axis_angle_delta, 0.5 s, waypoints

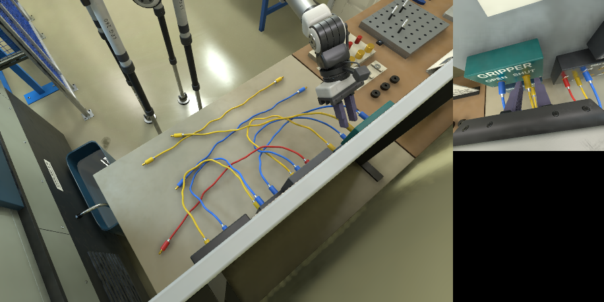R 965 203 224, 70 1 -71, 2 -100 0, 24. Base. Camera 1066 -258 769, -35 24 -90, 58 82 -1

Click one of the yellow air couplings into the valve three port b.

position: -13.8 -12.5 0.3; rotation: 0.00 0.00 -1.00 34.0; gripper: 2.9
base: 0.0 0.0 0.0
